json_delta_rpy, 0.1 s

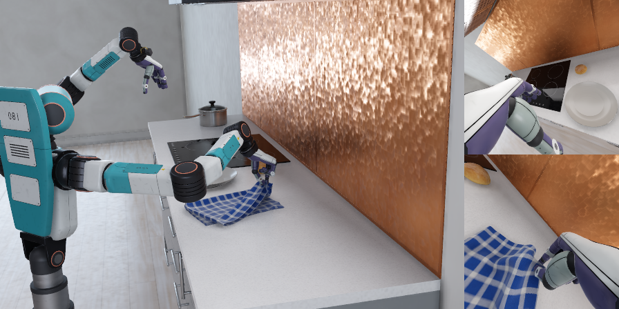R 544 -537 1004, 0 0 -100, 87 -49 0, 0, tips 17 43 119, 16 59 122, 7 32 70, -8 28 65, -16 31 57. L 559 -53 1315, 0 0 -100, -100 0 0, 93, tips 15 10 122, 21 -103 119, 4 -105 123, -13 -106 119, -28 -102 98. Camera -1075 -1522 1615, 80 55 -26, 56 -83 -5

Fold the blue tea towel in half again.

{"right": {"position": {"x": 2.5, "y": 8.8, "z": 9.3}}, "left": {"position": {"x": 0.3, "y": -0.6, "z": 0.0}}}
